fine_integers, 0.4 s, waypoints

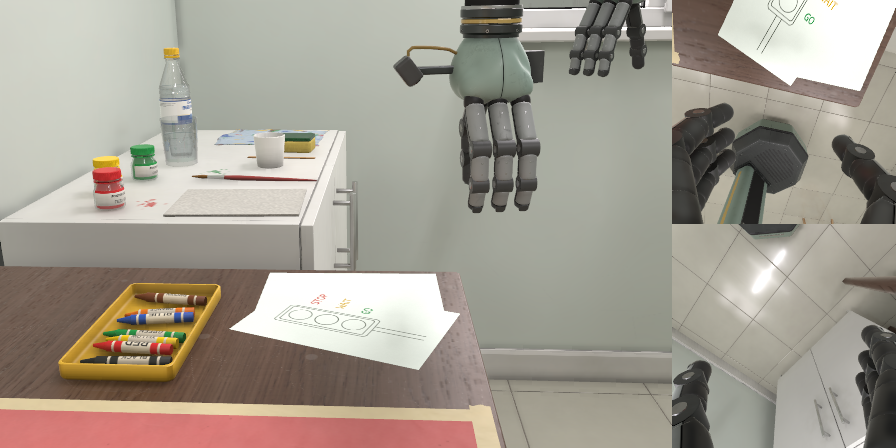R 557 51 1006, 0 0 -100, 0 100 0, 126, tips 0 -75 145, 23 74 147, 0 74 147, -23 74 147. L 447 506 914, -1 0 -100, 81 -59 0, 86, tips 0 53 145, 23 -51 147, 0 -51 147, -23 -51 147. Camera 13 1084 1088, 73 -62 -29, -65 -76 -1
55743,5110,100564,18,-31397,45,12610,0,-7529,14510,2303,7361,14675,0,7361,14675,-2303,7361,14675,44716,50609,91432,28006,14200,-116,8623,0,5255,14536,2303,-5138,14684,0,-5137,14684,-2303,-5137,14684

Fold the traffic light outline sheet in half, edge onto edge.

55722,5101,100572,15,-31403,28,12610,0,-7528,14510,2303,7360,14675,0,7360,14675,-2303,7360,14675,46982,53882,90403,25638,18260,-55,9213,0,5555,14536,2303,-5438,14684,0,-5437,14684,-2303,-5437,14684
